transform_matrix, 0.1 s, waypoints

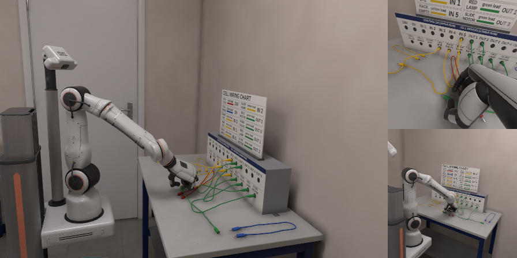R 512 -65 20, 7 42 -91, 99 -17 -1, 9, tips 25 45 154, 25 89 157, 9 62 105, -14 57 94, -30 55 85. Base. Camera 66 -1282 573, 37 91 -20, 93 -37 4
matrix: 0.156 0.985 0.067 0.512 0.892 -0.170 0.418 -0.065 0.423 -0.005 -0.906 0.020; gripper: 0.009; thumb: 0.025 0.045 0.154; index: 0.025 0.089 0.157; middle: 0.009 0.062 0.105; ring: -0.014 0.057 0.094; little: -0.030 0.055 0.085
base: 0.000 0.000 0.000

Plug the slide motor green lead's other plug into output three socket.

matrix: 0.149 0.987 0.067 0.514 0.892 -0.163 0.421 -0.056 0.427 -0.003 -0.904 -0.001; thumb: 0.024 0.045 0.154; index: 0.025 0.088 0.157; little: -0.030 0.056 0.085
